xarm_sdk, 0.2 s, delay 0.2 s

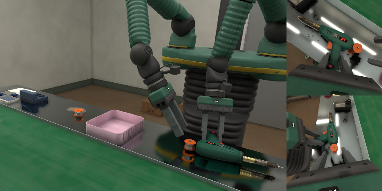R 465 -68 71, -2 56 -83, 100 5 0, 58. L 393 26 19, 38 9 -92, 25 -97 1, 38. Camera 1124 60 373, -89 -35 -29, -38 92 5
right.set_servo_cartesian([464.5, -67.8, 70.7, 179.8, -33.9, 92.8])
right.set_gripper_position(448)
left.set_servo_cartesian([392.8, 26.3, 19.0, 179.6, -23.0, 14.8])
left.set_gripper_position(296)

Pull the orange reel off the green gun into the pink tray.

right.set_servo_cartesian([464.4, -57.2, 57.0, 179.2, -33.9, 93.2])
left.set_servo_cartesian([392.8, 26.2, 19.3, 179.6, -23.1, 14.8])
left.set_gripper_position(222)
